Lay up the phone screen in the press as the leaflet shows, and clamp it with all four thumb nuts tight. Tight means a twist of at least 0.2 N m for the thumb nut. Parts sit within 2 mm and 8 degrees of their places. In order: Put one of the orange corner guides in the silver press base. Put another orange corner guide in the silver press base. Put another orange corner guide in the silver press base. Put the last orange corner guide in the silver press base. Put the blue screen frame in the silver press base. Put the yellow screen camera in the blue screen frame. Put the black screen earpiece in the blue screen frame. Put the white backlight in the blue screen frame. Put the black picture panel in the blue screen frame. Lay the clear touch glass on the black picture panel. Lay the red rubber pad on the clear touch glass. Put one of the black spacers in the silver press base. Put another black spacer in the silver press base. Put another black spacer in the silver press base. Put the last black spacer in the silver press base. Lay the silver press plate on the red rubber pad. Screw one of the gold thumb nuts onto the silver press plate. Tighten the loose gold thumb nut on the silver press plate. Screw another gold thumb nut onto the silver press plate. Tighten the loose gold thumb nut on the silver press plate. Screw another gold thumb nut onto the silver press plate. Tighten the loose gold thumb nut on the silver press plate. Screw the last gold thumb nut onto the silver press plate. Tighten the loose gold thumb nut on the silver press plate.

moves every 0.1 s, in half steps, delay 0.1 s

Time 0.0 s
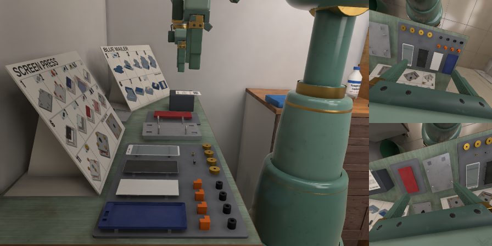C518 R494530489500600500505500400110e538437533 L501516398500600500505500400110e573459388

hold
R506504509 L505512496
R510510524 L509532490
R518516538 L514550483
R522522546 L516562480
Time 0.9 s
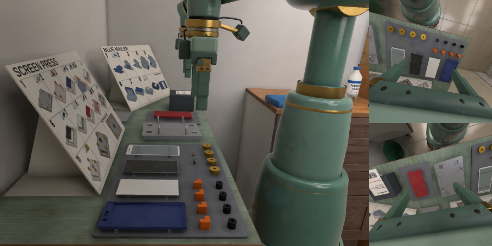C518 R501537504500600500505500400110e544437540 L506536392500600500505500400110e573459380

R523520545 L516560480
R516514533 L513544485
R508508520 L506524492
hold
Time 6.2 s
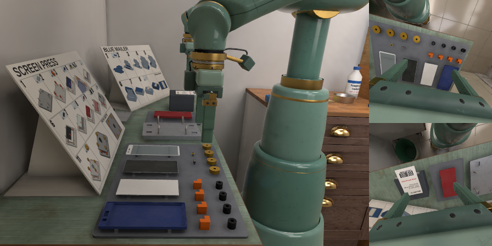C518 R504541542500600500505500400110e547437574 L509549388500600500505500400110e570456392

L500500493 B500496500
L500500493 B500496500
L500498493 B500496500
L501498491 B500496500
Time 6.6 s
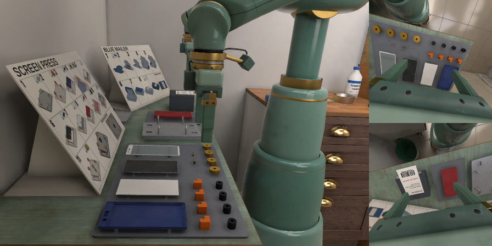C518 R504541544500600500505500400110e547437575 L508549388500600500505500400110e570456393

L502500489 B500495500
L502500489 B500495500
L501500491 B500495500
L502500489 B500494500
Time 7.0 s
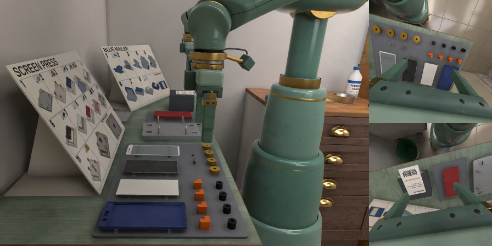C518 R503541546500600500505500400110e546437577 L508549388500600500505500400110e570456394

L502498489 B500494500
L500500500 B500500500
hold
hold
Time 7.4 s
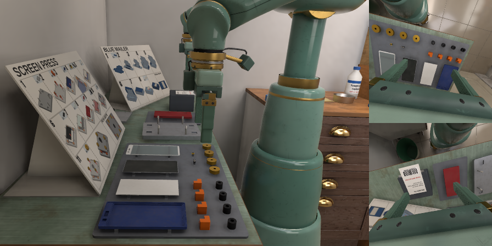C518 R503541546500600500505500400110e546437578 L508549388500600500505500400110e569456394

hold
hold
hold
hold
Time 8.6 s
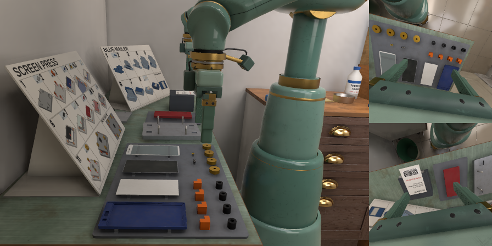C518 R503541546500600500505500400110e546437578 L508549388500600500505500400110e569456394

hold
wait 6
L501500503 B500501500
L501498506 B500502500
L501498506 B500500500
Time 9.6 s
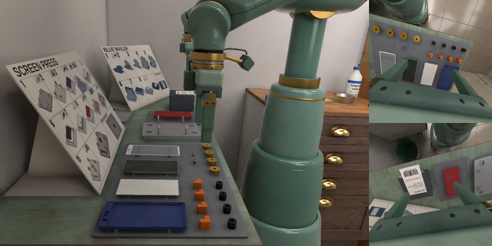C518 R503541546500600500505500400110e547437578 L508549388500600500505500400110e569456394

hold
hold
hold
hold
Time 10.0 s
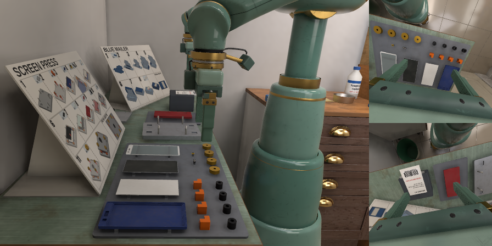C518 R504541547500600500505500400110e547437578 L508549389500600500505500400110e570456395

hold
hold
hold
hold
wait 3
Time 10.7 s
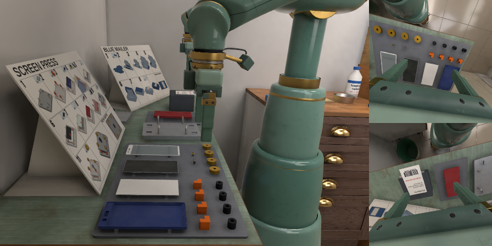C518 R503541546500600500505500400110e547437578 L508549389500600500505500400110e570456395

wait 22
L500498500
Re501502506 Le506508499
R500498500e500506510 Le509516497
Re501508513 Le512520496
Re500508514 Le512522496
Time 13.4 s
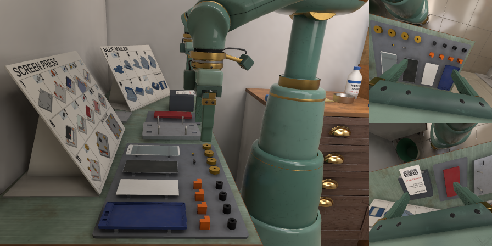C518 R503541546500600500505500400110e547438579 L508549389500600500505500400110e571457394

Re502512516 Le515526496
Re500514517 Le515530496
Re502514518 L500498500e515532496
Re501516520 Le515536496
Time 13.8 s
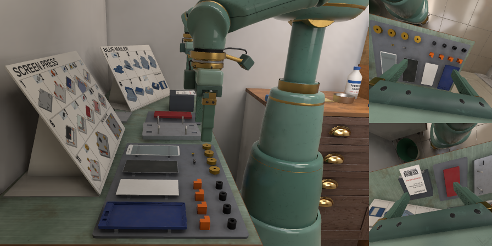C518 R503541546500600500505500400110e547440583 L508549389500600500505500400110e574463393

Re501518520 Le515538496
R503498499e501520520 Le514540497
Re501520520 Le512542496
Re499520519 Le511544498
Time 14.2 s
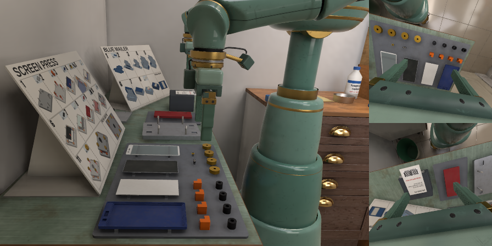C518 R504541546500600500505500400110e547444587 L508548389500600500505500400110e577471393

Re500522517 Le508544498
R500500500e500522517 Le508542498
Re499522516 Le506542499
Re499520516 Le504542501
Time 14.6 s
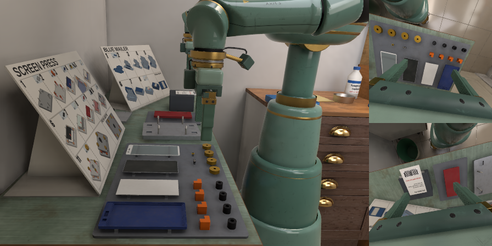C518 R504541546500600500505500400110e547449591 L508548389500600500505500400110e580481392

Re500522514 Le503542502
Re500522514 Le502542501
Re500522514 Le499542502
Re498522513 Le498542503
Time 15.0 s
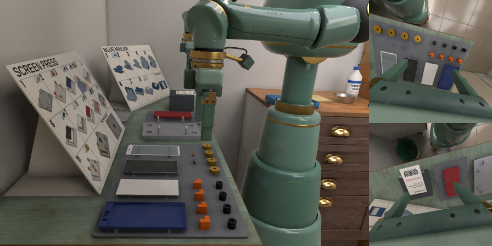C518 R503541546500600500505500400110e547453594 L508548389500600500505500400110e581490392

R500500500e499522512 Le498542503
Re499522512 Le497542505
Re498520511 Le494540506
Re499518509 Le494534506
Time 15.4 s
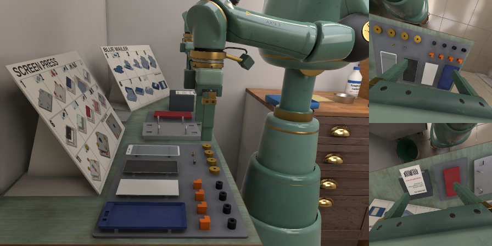C518 R504541546500600500505500400110e548458597 L508548388500600500505500400110e580500393

Re498516506 L500502500e495526504
R500502500e499512504 Le495520504
R500502500e498510503 Le496516502
Re499508502
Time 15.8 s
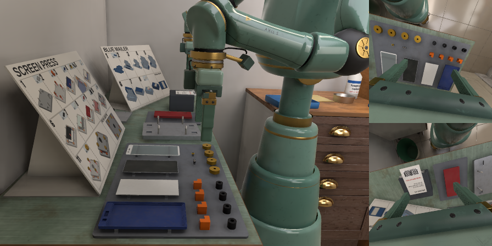C518 R503541546500600500505500400110e547461599 L508549389500600500505500400110e579506394

hold
hold
hold
hold
Le502500487
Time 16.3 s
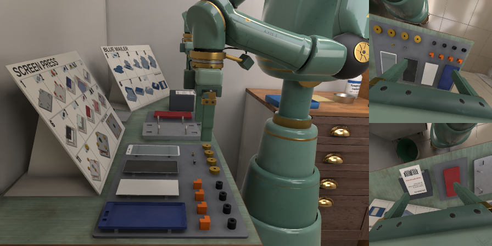C518 R503541546500600500505500400110e547462599 L508549389500600500505500400110e579507394

L500500500e505488450
Le504472418
Le501460409
Le494452412
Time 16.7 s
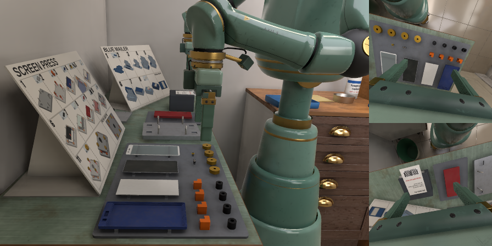C518 R503541546500600500505500400110e547463599 L508549389500600499505499400110e579504384

Le488446417
Le484444424
L502500501e479442431
Le475440440
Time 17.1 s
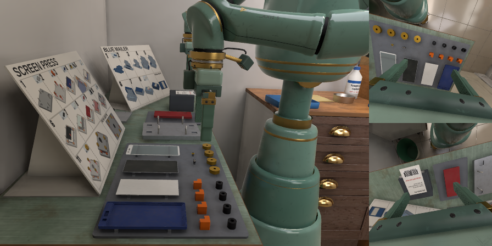C518 R503541546500600500505500400110e547463599 L508549389500600499505499400110e577494367

Le474440449
Le473442458
Le471444464
Le471446471
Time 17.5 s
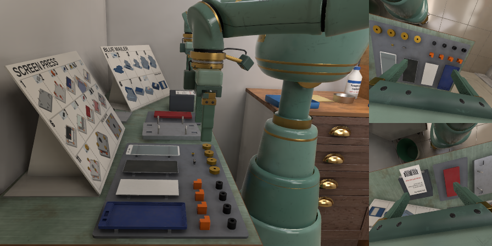C518 R503541546500600500505500400110e547463599 L508549389500600499505499400110e571481356

Le471450475
Le478462483
hold
hold
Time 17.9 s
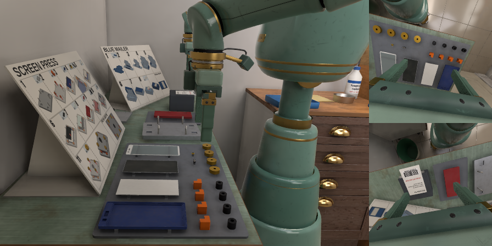C518 R504541546500600500505500400110e547463599 L508549389500600499505499400110e565471351

hold
hold
L500498500
Re499502502 Le499502497
Re499506504 Le499506494
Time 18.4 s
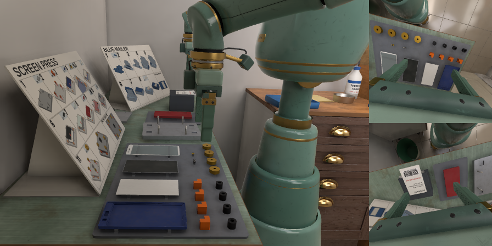C518 R503541546500600500505500400110e547463599 L508549389500600500505500400110e565470350

R500498500e499508504 Le499508494
Re499510504 L500498500e500510493
Re499512504 Le500512493
R502498501e500514507 Le500514493
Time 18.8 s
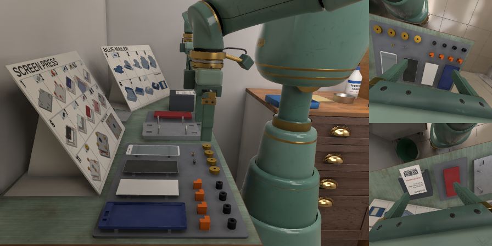C518 R503541546500600500505500400110e547464600 L508549389500600500505500400110e565472349

Re498514506 Le498514492
Re498518506 Le498516492
Re497520508 Le500518490
Re497522508 Le498518489
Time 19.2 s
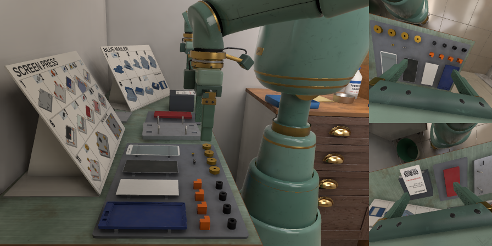C518 R504541547500600500505500400110e547468602 L508548389500600500505500400110e565475347

Re497522508 L500498500e498520489
Re496522507 Le498520489
Re496524507 Le497522491
Re496524507 Le497522491
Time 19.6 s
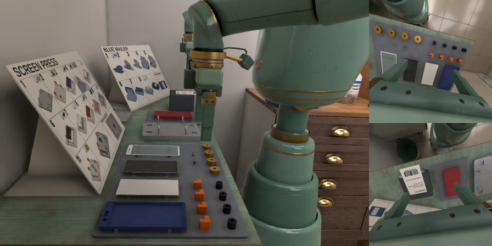C518 R504541546500600500505500400110e547472604 L508548389500600500505500400110e564480345

Re496526507 Le497522491
Re496526507 Le497522491
Re494526506 Le496522492
Re494526506 Le496522492
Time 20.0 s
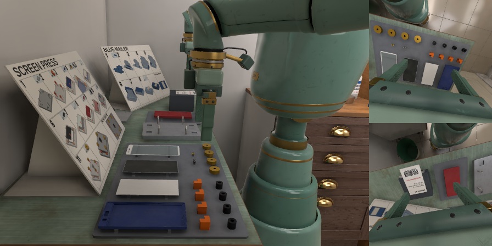C518 R504541547500600500505500400110e546478605 L508548389500600500505500400110e564484343

Re494526506 Le496524492
Re492526504 Le496524492
Re492526504 Le494524494
Re493526503 Le494524494
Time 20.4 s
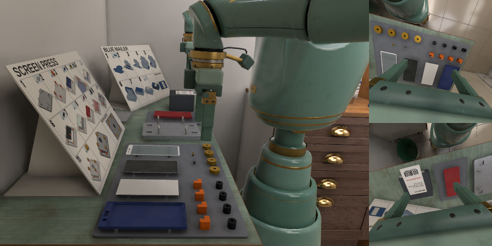C518 R504541546500600500505500400110e545483606 L508548389500600500505500400110e563489341

Re493526503 Le494522494
Re492526502 Le494522494
Re492522502 Le495522497
Re492520502 Le495518497
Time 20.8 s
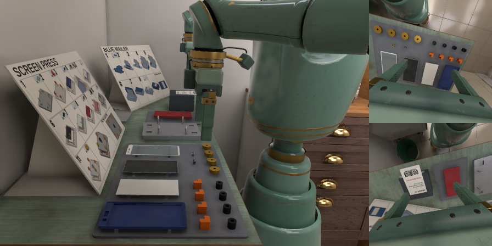C518 R504541547500600500505500400110e543489607 L508548389500600500505500400110e562494340

R500502500e494518501 Le495516497
Re494516501 L503502499e497516498
Re494512501 Le497512498
L500502500
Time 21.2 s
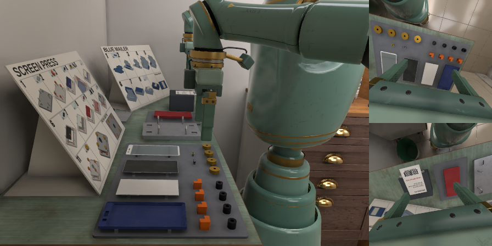C518 R503541547500600500505500400110e542493608 L508548389500600500505500400110e561498339

Re497508501 Le496506499
hold
hold
hold
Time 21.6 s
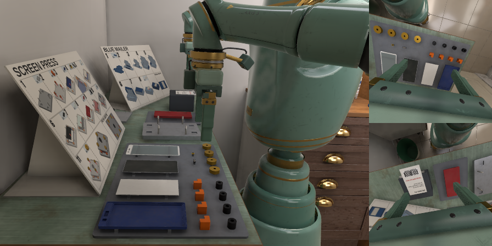C518 R503541547500600500505500400110e542494608 L508548389500600500505500400110e560499339

hold
L501518498500500500484
L499538497500500500460
L499554497500500500467
L499562497500500500471
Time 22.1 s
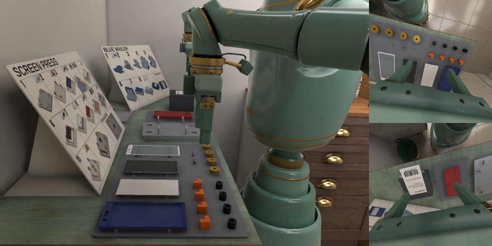C518 R503541547500600500505500400110e542494608 L508553388500600500505500400071e561500339

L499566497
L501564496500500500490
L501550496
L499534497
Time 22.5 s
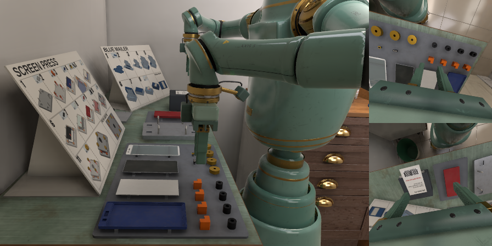C518 R503541546500600500505500400110e542494608 L508567388501600500505500400032e561505340

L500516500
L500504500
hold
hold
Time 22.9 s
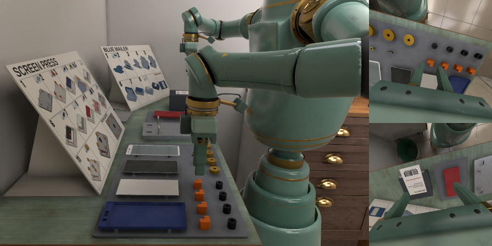C518 R503541547500600500505500400110e542494608 L508571387501600500505500400032e561507340

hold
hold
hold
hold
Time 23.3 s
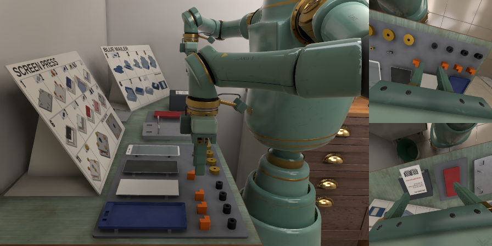C518 R503541547500600500505500400110e542494608 L508571387501600500505500400032e561507340

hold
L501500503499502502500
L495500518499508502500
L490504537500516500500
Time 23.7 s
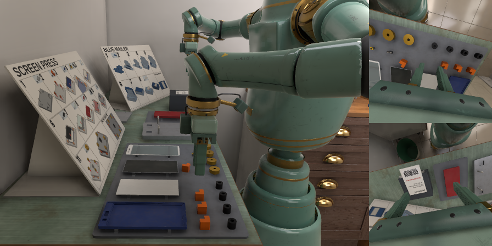C518 R503541546500600500505500400110e542494608 L508571387500600499505499400032e561507340

L482508555501526498500
L477510566500532500500
L478512565500532500500
L482518555500528500500
